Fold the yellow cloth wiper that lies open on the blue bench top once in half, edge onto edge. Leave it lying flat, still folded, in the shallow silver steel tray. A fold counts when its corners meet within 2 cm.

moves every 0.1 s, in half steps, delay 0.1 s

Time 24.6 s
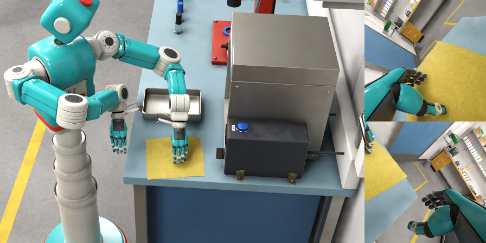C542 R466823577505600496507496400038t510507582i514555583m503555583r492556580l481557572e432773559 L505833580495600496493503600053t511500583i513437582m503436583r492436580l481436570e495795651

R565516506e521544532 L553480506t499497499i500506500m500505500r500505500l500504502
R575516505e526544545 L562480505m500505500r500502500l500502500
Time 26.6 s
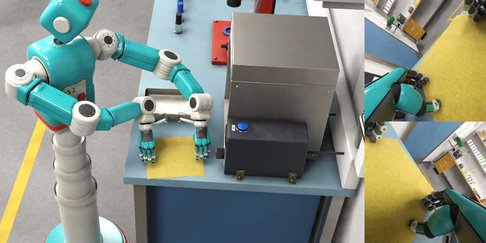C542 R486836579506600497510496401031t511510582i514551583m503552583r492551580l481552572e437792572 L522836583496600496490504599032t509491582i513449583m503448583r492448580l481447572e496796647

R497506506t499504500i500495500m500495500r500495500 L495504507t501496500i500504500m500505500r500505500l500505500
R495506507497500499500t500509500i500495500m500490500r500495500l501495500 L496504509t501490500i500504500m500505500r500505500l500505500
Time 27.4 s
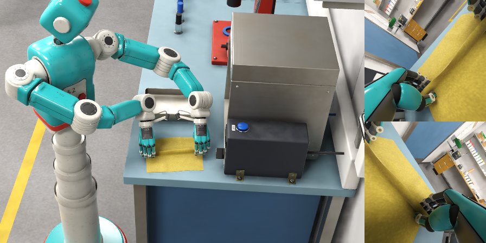C542 R486836582506600495511494401005t510523581i514539583m503538582r492538580l482539572e438792575 L522836586495600493489506599007t510477581i514460583m503461582r492461580l482460572e495796650

R496504505t500502501i500495500m500496501r500495500l500495500 L496502505t500499501i500504500m500504500r500505500l500505500
R495504503t500502501i500494500m500496501r500495500l500494500 L496502505t500498501i500505500m500504501r500505500l500505500
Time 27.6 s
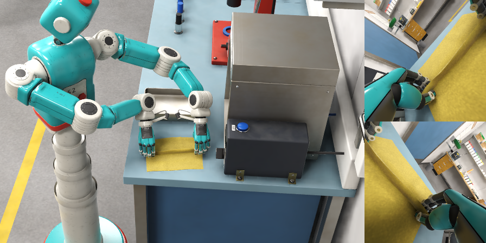C542 R486836583506600494511493401001t510526582i514536583m503536582r492535581l482537572e438792575 L522836586495600493490506599003t510476581i514462583m503463582r492464580l482463572e495796651

R495504503t500503501i500494499m500495500r500495500l500495500 Lt500498501i500505500m500504501r500505500l500505500
Rt500504500i500493498m500495500r500494500l501495500 L496500505t500497501i500505500m500504501r500505500l501505500
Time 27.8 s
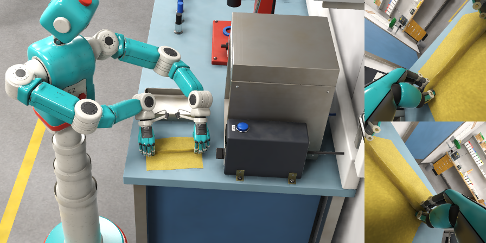C542 R486836583506600494511493401000t511526582i514535584m503534583r492532581l481533572e438792575 L522836586495600493490506599000t510475582i514464583m503466583r492467581l481466572e495796651

R496494502503500501500t499506500m500494500 L496492505t500495500i500506499m500505500r500505500l501504500
R496482502505500502500t500506498i499494498m500498499 L496480502504500500500t500493499i500506498m500506499
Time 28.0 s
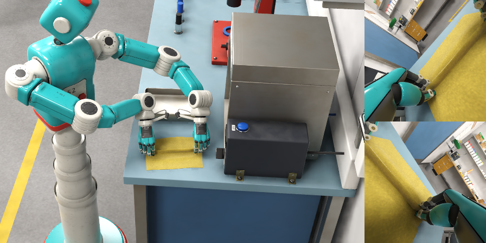C542 R486835583506600495511494401000t510525583i515534583m502533584r492529581l482531573e438792575 L522836587495600493490506599000t510475583i514465583m503467584r492469581l482469573e495795652

R496472500505500502500t501515495i498491497m500496498 L496470500507500501500t500492499i500506498m500505499
R494470501506500499500t502524490i497487494m501493496 L494468501507500501500t500492498i499504499m500503499
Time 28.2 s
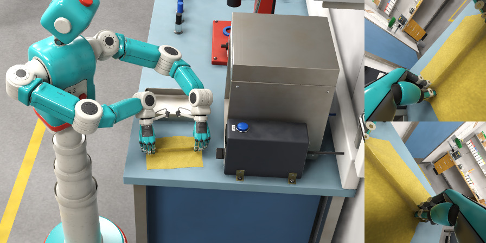C542 R486833583505600497511496401000t510525583i514534583m502533584r492528581l482530572e438790574 L522833587495600496489504599000t510475584i515466583m503468584r492471581l482470572e496794651

R494480501t503525489i498486493m501492496 L494480501t501484495i498509497m501506497
Lt502476490i497513494m501509495
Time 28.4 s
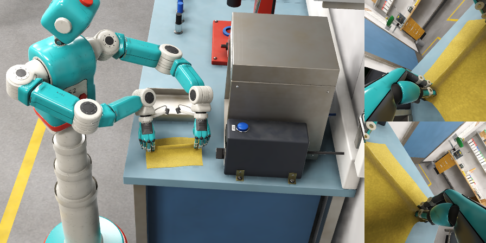C542 R486831583506600498511498401000t510526583i515534583m503533584r492528581l482530572e438790573 L522831587495600497490502599000t510475584i515466583m502468584r492471581l482470572e496793651

Lt502475489i497514493
hold
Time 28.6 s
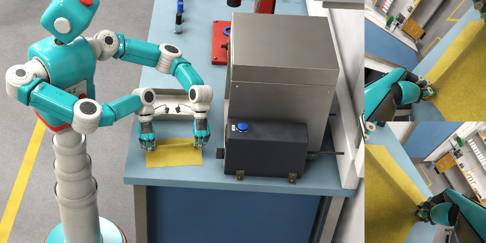C542 R486831583506600498511498401000t510527583i515534583m504533584r492528581l482530572e438789573 L522831587495600498490502599000t510474584i515466583m503468584r492471581l482470572e496793651

L496498502
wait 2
R493500499
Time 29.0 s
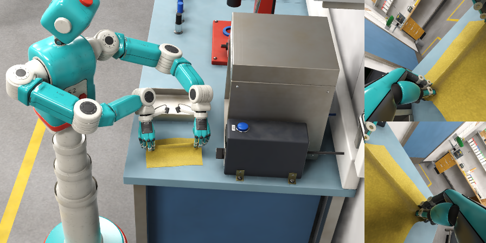C542 R486831583506600498511498401000t510527583i514534583m504533584r492528581l482530572e438789573 L522831587495600497490502599000t511474583i515466583m503469584r492471581l482470572e496793651

hold
hold
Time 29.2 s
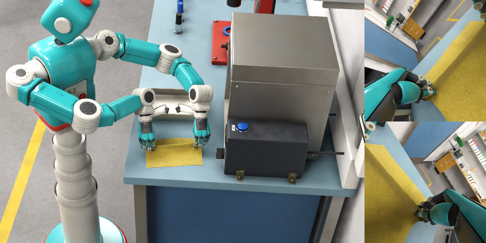C542 R486831583506600498511498401000t510527583i514534583m504533584r492528581l482530572e438789572 L522831587495600497490502599000t511474583i515466583m503469584r492471581l482470572e496793651

hold
R490484503503502501500 L491484500504502500500
R481468503507504501500 L484468500509504500500
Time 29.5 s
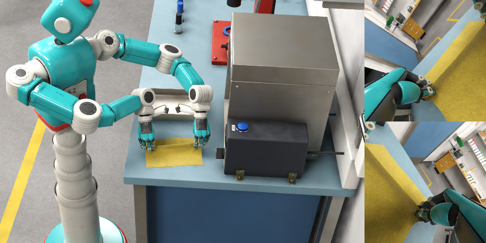C542 R486831583506600498511498401000t510527583i514534583m504533584r492528581l482530572e438789572 L522831587495600497490502599000t511474583i515466583m503469584r492471581l482470572e496793651

R472450503514504501500 L474450498512504501500
R466440505516506500500e492464468 L465440498514506501500
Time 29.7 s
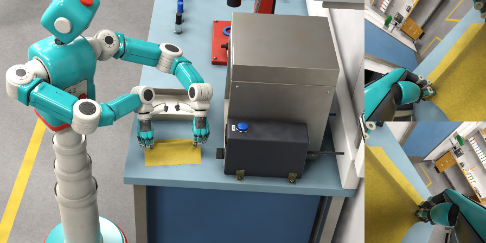C542 R485828583505600501509500400000t510527583i514534583m504533584r492528581l482530572e438788571 L521828587495600500491499600000t511474583i515466583m503469584r492471581l482470572e497792651

R456446510512508501500e493454470 L454444500513508500500
R446460513509510500500e493458474 L447458499509510500500
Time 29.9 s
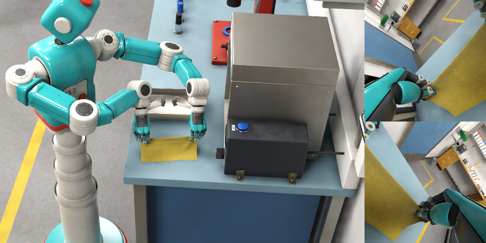C542 R482822584505600507507506400000t510527583i514534583m504533584r492528581l482530572e437785567 L517822587494600506493494600000t511474583i515466583m503469584r492471581l482470572e497789651

R438472515505512502500e489468476 L439470501504512500500
R436478516505512502500e489472479 L436476500504514500500
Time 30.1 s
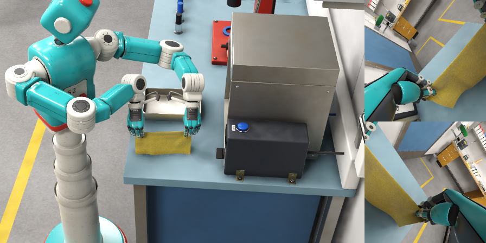C542 R476817585506599509504509400000t510527583i514534583m504533584r492528581l482530572e436781564 L512817587495599509496490599000t511474583i515466583m503469584r492471581l482470572e498788651

R440486512503512501500e491476482 L439484496504512500500
R449496502504510500500e487480480 L450494491504510500500e502498487
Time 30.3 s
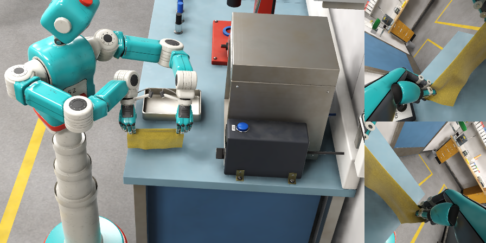C542 R470815587506599511499511401000t510527583i514534583m504533584r492528581l482530572e435778562 L506815587495599511501489599000t511474583i515466583m503469584r492471581l482470572e498787652

R465514489504506500500e483486477 L466512480504506500500e501506472
R480528475507502501500e480490475 L481528469507502501500e499512464
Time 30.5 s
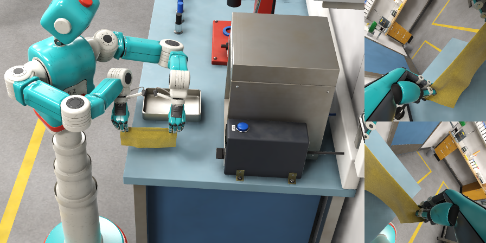C542 R465815587506599512496512401000t510527583i514534583m504533584r492528581l482530572e433776560 L501814586496599513504487599000t511474583i515466583m503469584r492471581l482470572e498787651

R491536466509500500500e477494474 L490538464509502500500e498520454
R494536463509500500500e478496476 L494536464509500500500
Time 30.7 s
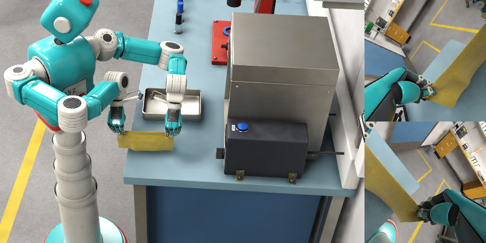C542 R463818585506599514495514401000t510527583i514534583m504533584r492528581l482530572e431774557 L499817583496599515505485599000t511474583i515466583m503469584r492471581l482470572e498788647

R494536464509500500500e474504473 L494534464509500500500
R494534464511500499500 L494534464509500500500
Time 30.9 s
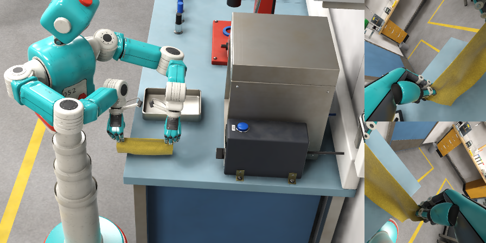C542 R463822580506598518495518402000t510527583i514534583m504533584r492528581l482530572e428774553 L499822578495598519506481598000t511474583i515467583m503469584r492471581l482470572e498791640

R494532463511500499500 L494532464510500497500
R494532463509500500500 L494532464511500499500
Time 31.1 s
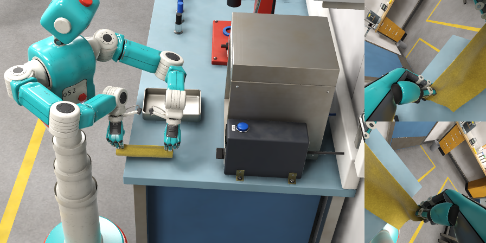C542 R463825578506598521495521402000t510527583i514534583m504533584r492528581l482530572e426775552 L499825575496598522506479598000t511474583i515467583m503469584r492471581l482470572e497792638

R495530466509500500500 L494528467509500500500
R495526469508500498500 L496524471508500498500
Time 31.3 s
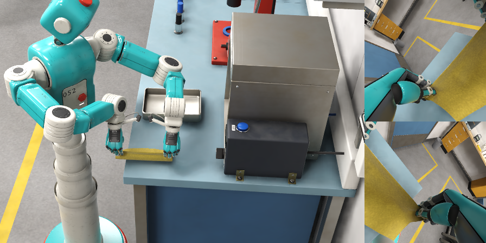C542 R462829573506597525494526404000t510527583i514534583m504533584r492528581l482530572e422778549 L498829571496596527506474596000t511474583i515467583m503469584r492471581l482470572e495793630

R494520472506500499500 L495520473506500499500i497513494
R495518473506500499500t502523490l500501500 L496518475506500499500
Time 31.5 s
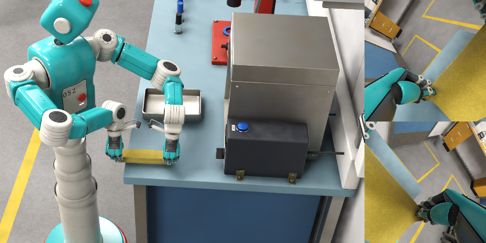C542 R462831570507596528495528404000t510527583i514534583m504533584r492528581l482530572e421778548 L498831568496596529506472596000t511474583i515467583m503469584r492471581l482470572e495794628

R495514478t502517493i498489495m500495496r500502500l499503501 L495514478t501481493i498510496m500505497r500498500l500498500
R494512480t501507497i499496498m499500498r499508501l499505500 L496510480t500490496i499504498m500499498r500494500l499496500
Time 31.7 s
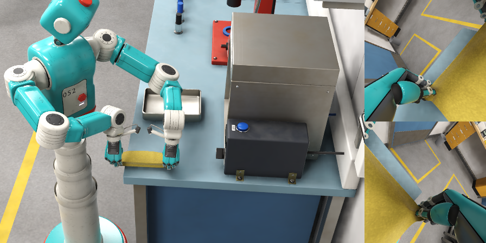C542 R462833567507595530495530405000t510528583i514535583m504533584r492528581l482530572e419779546 L498833565496595531506470595000t511474583i515467583m503469584r492471581l482470572e493794624

R495506487497500499500t500496499i499504499m499505498r499510500l499510500 L495504487497500499500t499502499i499494500m500492499r500490500l499490500
R498500492494500501500t499498499i497502500m499502499l500504499 L496500493493500499500t498499498i497498500m501496499r500495500l499495500
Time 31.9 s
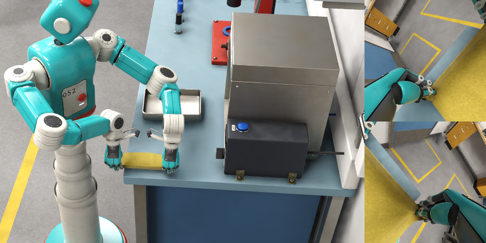C542 R462835565507595530495531405000t510528583i517535583m503535584r491532581l482533573e417780546 L498835563497595531506469595000t511474583i516467583m502468583r492468580l482468572e492794621

R497496495491500500500t500490499i498508499m500508499r500509499l500509499 L498498496489500501500t499507498i498489499m501489499r500492500l500492500
R498496496489500501500t499493500i498506500m500505500r501505500l500506499 L497496499489500501500t500504498i498492498m500496500r500497500l500496500
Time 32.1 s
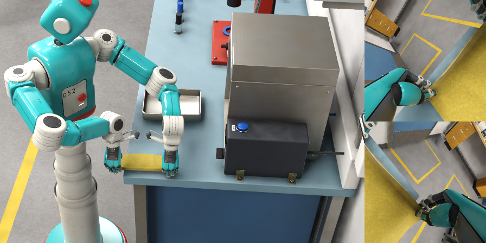C542 R462835564507596528494528404001t510526582i515537583m503537583r491537581l482537573e418780546 L498835562497596528505472596001t510475582i514466583m502464583r492464580l481463572e492795622

R496496497489500501500t500491500i499508500m500508500r501508500l500509500 L497496499489500501500t500509499i499486498m500491500r500491500l500491500
R496496497489500501500i500505500 L496496497489500501500t500505501i500494500m500495501
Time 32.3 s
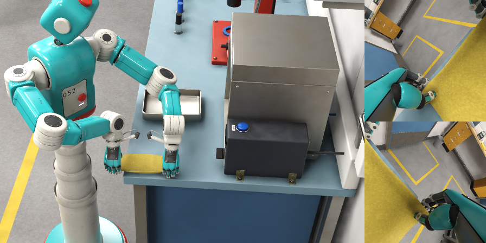C542 R462835563506597524494524403012t510520582i513542583m503542582r491541580l482542572e419779546 L498834561496597525506476597010t510479581i513459582m503459582r492461580l482459572e492795623

R496498497491500500500t500496500i501504500m500505500r500505500l500506500 L496496497491500500500t500506501i501495501m500494500r500493500l500493500
R497498499493500499500 Lt500503501i501499501m500497500
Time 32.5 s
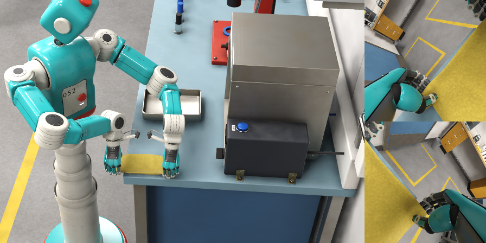C542 R462835563506598521494522403017t510517582i513545583m503544583r492545580l482546572e419779546 L498834561496597522506478597017t510482581i513454582m503456583r492456580l481455572e492795623

R497498499m500501500 L496498500497500499500
Rt500499500
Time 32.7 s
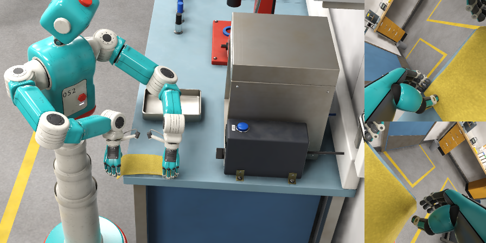C542 R462834563506598519494519402021t510516582i514546583m503547583r492547580l482548572e419779547 L498834561496598520506480598021t510484582i514453583m503453583r492453580l481452572e492796623

hold
hold
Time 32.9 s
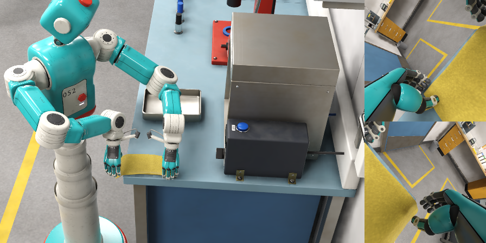C542 R462834562506598518494519402021t510515582i514547583m503547583r492547580l482549572e419779547 L498834560496598519506481598022t510485582i514453583m503453583r492453580l481451572e492796624

hold
hold
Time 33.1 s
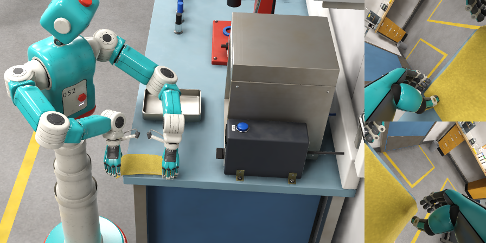C542 R462834562506598518494519402022t510515582i514547583m503547583r492547580l482549572e419779547 L498834560496598519506481598023t510485582i514453583m503453583r492453580l481451572e492796624

R499500503 L497498504
hold
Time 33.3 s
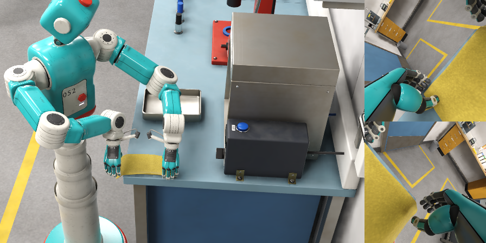C542 R462834563506598518494519402022t510515582i514547583m503547583r492547580l482549572e419779547 L498834560496598519506481598023t510485582i514453583m503453583r492453580l481451572e492796624

hold
hold
R497492499496500500500t500498500i500502500m500502500r500502500l500502500 L496494500496500500500t500502500i500499500m500498500r500498500l500498500
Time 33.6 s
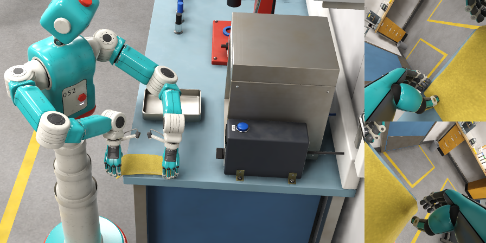C542 R462835563506598518494519402022t510515582i514547583m503547583r492547580l482549572e420779547 L498834561496598519506481598023t510485582i514453583m503453583r492453580l481451572e492796624

R497486499491500500500t500495500i500505500m500505500r500505500l500505500 L496488500489500501500t500505500i500496500m500495500r500495500l500495500
R496474500487500500500 L496474502487500500500
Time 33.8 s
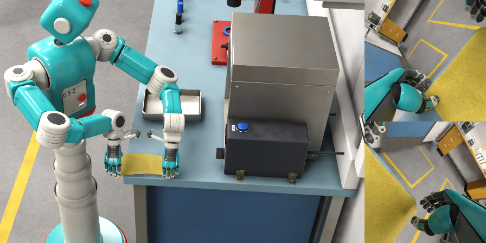C542 R462834562506598516494517402023t510514582i514548583m503548583r492548580l482550572e420779547 L498834560496598517506483598024t510486582i514452583m503452583r492452580l481451572e492796624

R495460498485498501500t500496500i500504500m500504500r500504500l500504500 L495460503487502500500t500505500i500495500m500496500r500496500l501496500
R487450489487490500500 L488454507493510499500i500497500
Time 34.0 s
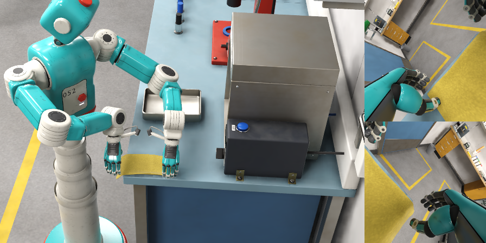C542 R462830562506599510495510401031t510511582i514552583m503551583r492552580l482554572e421776548 L498830560496599511506489599031t509490582i514449583m503448583r492448580l481447572e494795627

R478446476489478501500 L478458510504520498500m500498500r500498500l500498500
R466448453492464502500t500499500m500501500 L464466510514532497500i500499500
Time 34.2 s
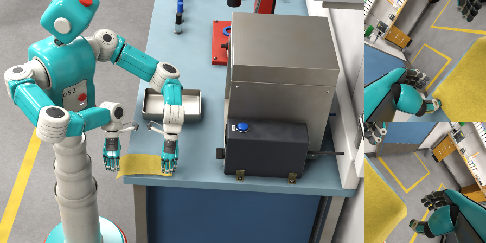C542 R461825561505600507499507400032t510510582i514552583m503552583r492552580l481555572e420774547 L497826561496599511510490599034t509491582i514447583m503447583r492447580l482446572e494794627

R454452436495454503500 L455476508522544495500t500501500i500499500r500498500
R448456428495450503500 L451480510525548491500m500499500
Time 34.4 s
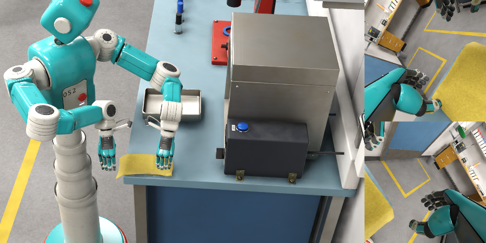C542 R456819553503600505518504402033t510509582i514552583m503553583r492553580l481555572e409767542 L492823562501598519527481594035t509492582i514447583m503446583r492446580l482445572e494792624

R449456430495450503500 L449482511525550487500t500501500i500499500m500499500l500499500
R452458432494450501500 L449484514524550485500i500499500
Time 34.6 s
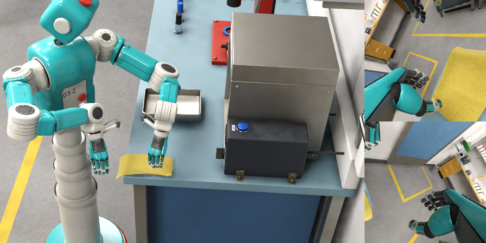C542 R451815545501600504535503406033t510509582i514552583m503553583r492553580l481555572e397765539 L487821563509596527542471586036t509492582i514446583m503446583r492445580l481444572e493790621

R456462440496454500500 L449488516524550485500t501501500i500499500m500499500r500499500l500499500
R466472454496466500500 L451496515522548481500i500499500m500499500
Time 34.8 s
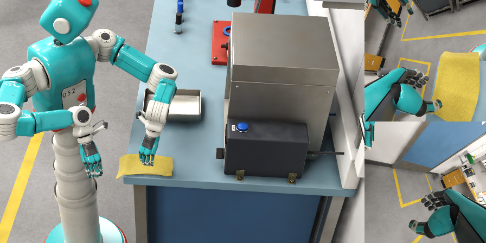C542 R446811539501600502551501414033t510509582i514552583m503553583r492553580l482555572e386764539 L482820565520592533555462574037t510492582i514446583m503446583r492445580l481444572e492788617

R478484471496478502500 L451506515519548481500t500502500i500499500m500499500r500499500l500499500
R489492483498486501500 L451514515518550479500i500499500m500499500r500499500
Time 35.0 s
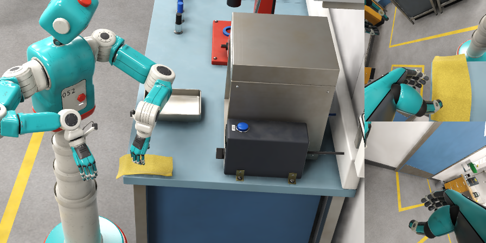C542 R444809536501600501557501418033t510509582i514552583m503553583r492553580l482555572e382764539 L479820566530589534561455565038t510493582i514445583m503445583r492445580l481443572e491788616

R493498490498492501500 L452516517515550478500i500499500m500499500r500499500l501499500
R494500494498494501500 L450516518515550476500i500499500m500499500e480494472
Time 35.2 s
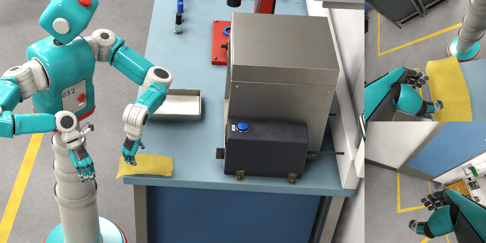C542 R443809533500600501561500420033t510509582i514552583m503553583r492553580l482555572e379764539 L473822567546583532569444546040t510494582i514445583m502444583r492444580l481442572e488788611

R493500495500494500500 L451518519512550475500t500501500i500498500m500498500r500499500l500499500
R493498495500494500500 L451518519509550475500i500499500m500499500r500499500
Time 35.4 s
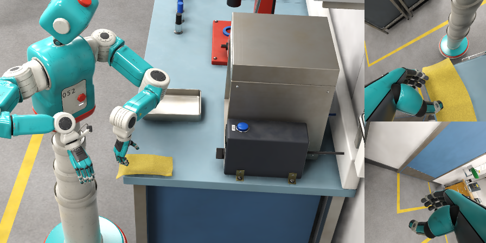C542 R442809533500600500562500421033t510509582i514552583m503553583r492553580l482555572e378765539 L469823568555578529571438534040t510494582i514444583m502444583r492444580l482442572e487788610

R494498497500494500500 L451518519506548474500t500502500i500499500m500499500r500498500l500499500e475492470
R495498496498494501500 L453518518504548473500t500501500m500499500r500499500e476488472
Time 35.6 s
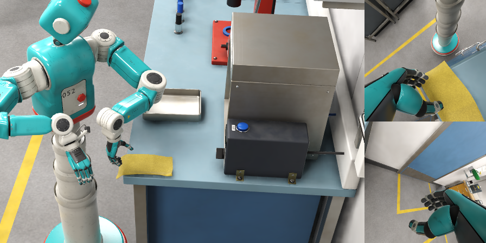C542 R442809532500600501564500423033t510509582i514552583m503553583r492553580l482555572e376765540 L463825570569570517568429516042t510495582i514443583m502443583r492443580l482442572e484787606

R495498496497494499500 L458518518502546474500t500501500i500499500r500499500
R495498496 L466514516500538479500l500499500
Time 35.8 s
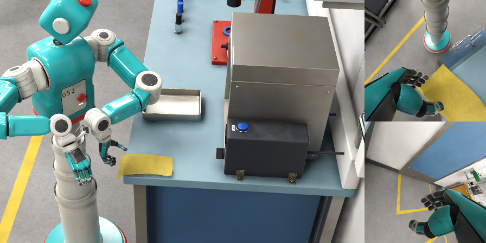C542 R441809531500600500565500424033t510509582i514552583m503553583r492553580l482555572e376765540 L460827571576565508564424507043t510496582i514443583m502443583r492442580l482441572e483786604

R497500499500498500500 L475508513500526487500
L487504509499514494500
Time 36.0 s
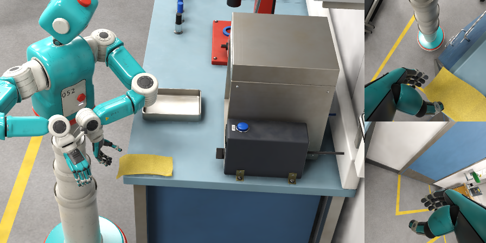C542 R441809530501600500566500425033t510509582i514552583m503553583r492553580l482555572e375765540 L456828572581558497558419498043t510496582i514442583m502442583r492442580l482441572e479787601

hold
R499498503
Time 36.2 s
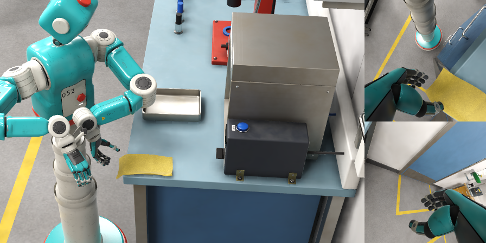C542 R441809530500600500566500425033t510509582i514552583m503553583r492553580l481555572e375765540 L456828572582558495557418497044t510496582i514442583m502442583r492442580l482441572e479787601

hold
hold
hold
